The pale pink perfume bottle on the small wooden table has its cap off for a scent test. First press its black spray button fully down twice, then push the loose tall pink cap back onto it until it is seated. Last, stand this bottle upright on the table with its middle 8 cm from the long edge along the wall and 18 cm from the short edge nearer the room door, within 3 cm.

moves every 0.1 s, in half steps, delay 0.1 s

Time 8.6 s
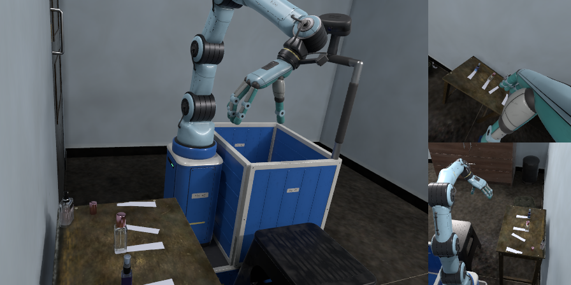C520 R539553471499600502406499466114t518487647i525624648m505625649r485625645l467623622e510469575

hold
Rt508504502i500504499m500501500
Rt544531501i502518492m500511498r500505499l500501500
Rt568567484i504534480m500527495r498514495l497505497
Rt558596460i506539471m500541486r496535483l492512492
Rt510600445i505527477m501542476r495538476l488519484
Rt478571457m501522485r497523484l489519481
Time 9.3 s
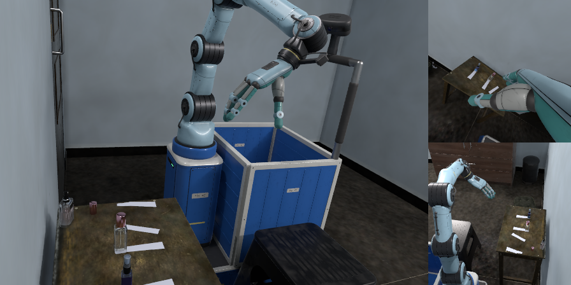C520 R539553471499600502406499466085t589552631i529655631m505654643r483644638l463628619e510469575

Rt478533480i501506494m500512489r498510490l495507493
Rt489509496i499501498m500503496r499505495l498502497
Rt497490508i491473521m499472518r500491507l500496503
Rt491473515i488432534m499413521r503436524l503470518
Rt479458512i491403525m501383479r507390497l513425509
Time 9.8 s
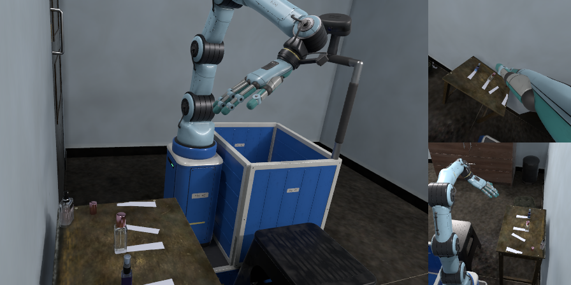C520 R539553471499600502406499466030t569619594i528661626m505672631r479668621l454641608e510469575

Rt465449499i497425508m503412444r508400449l518411472
Rt468460491i501462497m502464447r505449439l513442448
Rt479475493l509482458
Rt492491497i500497499r500499490
Rt496496498i501494498r500500497l501500495
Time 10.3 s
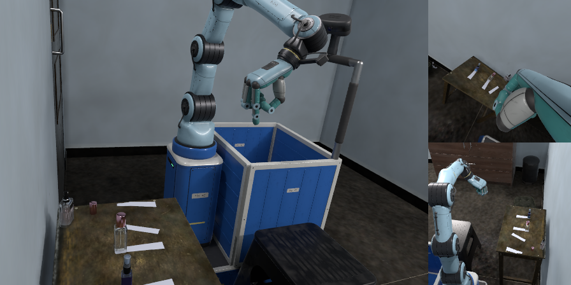C520 R539553471499600502406499466000t529557598i520564650m507552590r488548582l473546576e510469575

R496500500m500500499
R491500500t498498498i501496499r500500499
R479500498498500501500i500498500
R468502497
R453504497496500502500
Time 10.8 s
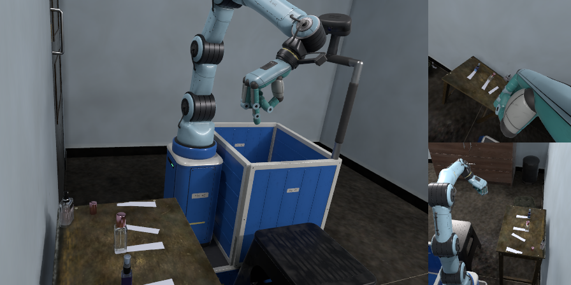C520 R537553471498600501406499466000t525553595i521558648m507552588r488548579l474546571e510469576

R438506495497500503500
R423508496495502504500
R412510494495502504500
R400512493494502505500
R391516493494500505500
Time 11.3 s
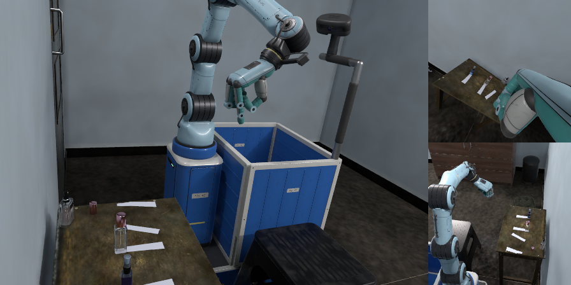C520 R524554470497600499406497467000t525552595i521556648m507552588r488548579l474546571e505468579

R385518493492500506500
R378522494492500506500
R374524494491502509500
R370526494491502509500
R365528494491502509500
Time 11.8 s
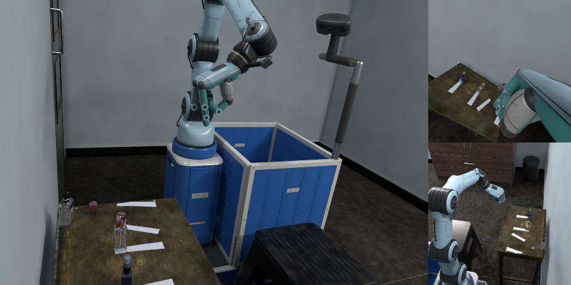C520 R501559468494600494406492467000t525552595i521556648m507552588r488548579l474546571e499467583

R363534494491502509500
R363536494489502509500
R366538495489502509500
R370542496489502509500
R373546497489502509500
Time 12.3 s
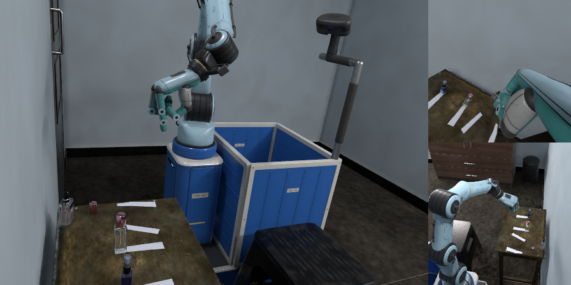C520 R473565466488599488406485469000t525552595i521556648m507552588r488548579l474546571e494468584

R378548497489502509500
R384548496489500509500
R390550495489500509500
R397552496489502509500
R403554496489502509500
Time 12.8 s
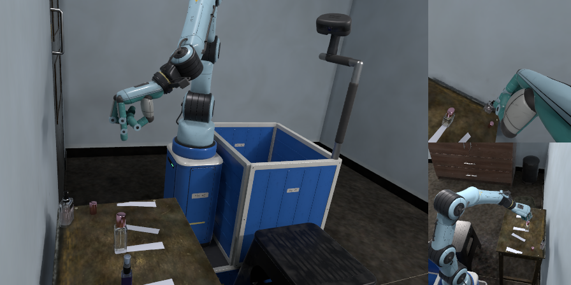C520 R448575465483597482407478470000t525552595i521556648m507552588r488548579l474546571e490470581

R412552494489502509500
R421552495491502509500e475520461
R429550495491502509500
R438550495490502507500
R445548495490502507500
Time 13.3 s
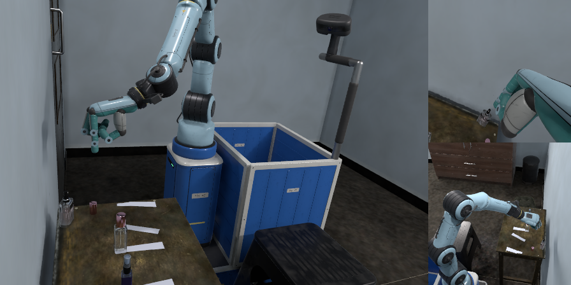C520 R430586464478595476408472473000t525552595i521556648m507552588r488548579l474546571e485474573

R451542494492500506500
R460540494492500506500
R465536496494500505500
R472534497494502505500
R479528497
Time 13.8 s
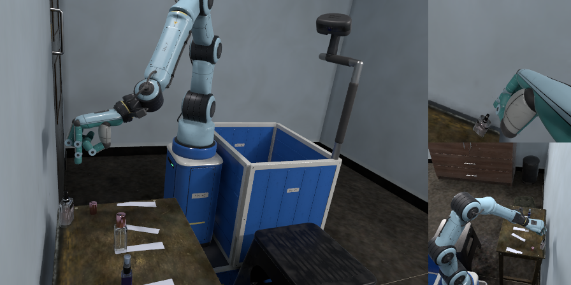C520 R420595463474592471409467475000t525552595i521556648m507552588r488548579l474546571e481480567

R483524497495500504500
R488518497
R492512497497500503500
R495508498
hold
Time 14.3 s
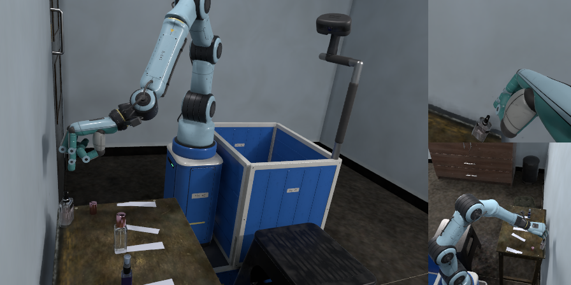C520 R416600462472591469410464476000t525552595i521556648m507552588r488548579l474546571e479483564

hold
hold
R497502499
R496506500
R490512498
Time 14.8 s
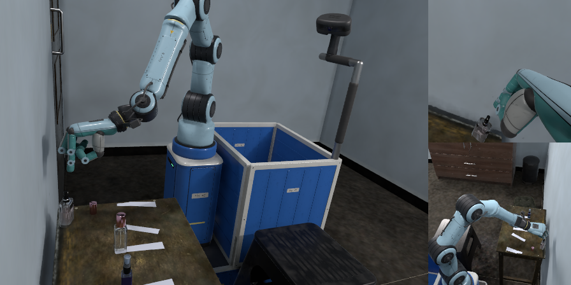C520 R416600462471590468410463477000t525552595i521556648m507552588r488548579l474546571e479484564

R488518497
R485526496
R485530496
R486534498
R488534499
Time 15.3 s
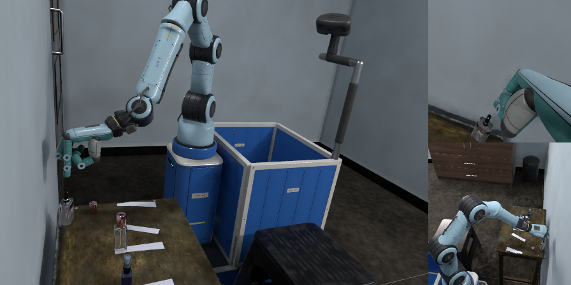C520 R413605461472591468410463476000t525552595i521556648m507552588r488548579l474546571e477486561

R493536499
R497532497
R497526499
R500518500
R500510500
